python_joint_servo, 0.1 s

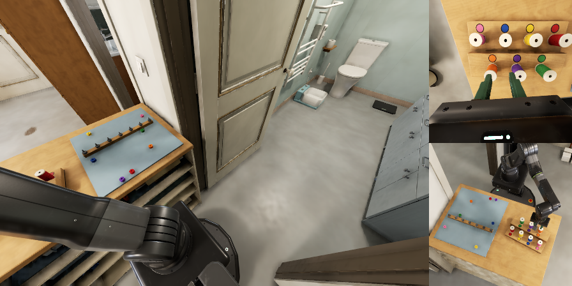R joints -45 41 59 0 80 48, 525 375 141, 0 0 -100, -5 -100 0, 34. Torso joints 396. Base. Head -45 48. Camera -113 -53 576, 47 -47 -74, -71 -71 0
arm.servo_j([-0.786, 0.713, 1.025, 0.000, 1.396, 0.836])
arm.gripper.move(0.034)
torso.move(0.396)
base.move(0.000, 0.000, 0.000)
head.move(-0.787, 0.839)

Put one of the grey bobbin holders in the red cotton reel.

arm.servo_j([-0.714, 0.677, 1.069, 0.000, 1.389, 0.764])
